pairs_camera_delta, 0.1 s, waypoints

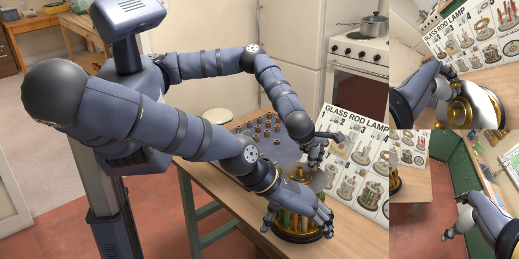R 201 197 734, 11 86 49, 99 -8 -8, 96, tips 15 -12 123, 21 106 124, 4 106 125, -13 107 122, -28 104 102. L 372 109 1127, 11 86 49, -57 46 -68, 13, tips 16 -31 124, 24 -58 125, 6 -59 125, -10 -43 56, -22 -42 51. Base. Camera 892, -11 -86 -49

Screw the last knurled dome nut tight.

R: position x=-1 y=-1 z=+0 rotation rx=-0.1 ry=+0.0 rz=-0.1 | L: position x=+0 y=-1 z=+0 rotation rx=+1.6 ry=+11.9 rz=+6.8 grip=-12 thumb thumb_x=-2 thumb_y=-15 thumb_z=-5 index index_x=-1 index_y=+7 index_z=-3 middle middle_x=+0 middle_y=+8 middle_z=-3 ring ring_x=+0 ring_y=+0 ring_z=+0 little little_x=+1 little_y=+1 little_z=+1 | base forward=+0 left=+0 turn_left=+0.0
